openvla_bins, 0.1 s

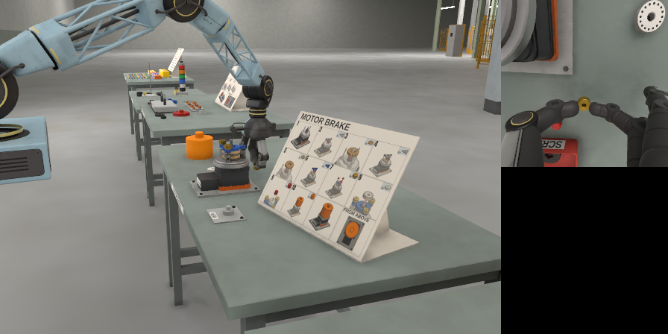R 25 -4 1571, 0 96 28, -30 -27 92, 15, tips 0 -21 158, 30 108 169, 0 17 160, -30 111 168. Base. Camera 472, 0 -96 -28

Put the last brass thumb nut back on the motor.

128 127 128 128 127 128 0 128 128 128 128 127 129 128 127 128 128 128 128 128 128 128
